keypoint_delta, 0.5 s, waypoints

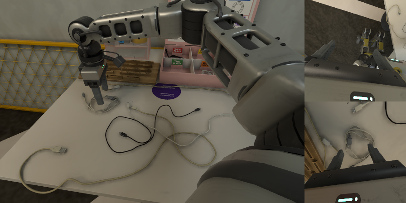R -177 326 405, -1 100 0, 4 0 -100, 70. L -377 -49 -146, 0 100 0, 77 0 64, 110. Base. Head -40 42. Camera 362, 0 67 74, 100 0 0

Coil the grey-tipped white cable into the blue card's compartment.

R502511455502499463500499535 L500500500 B500500500
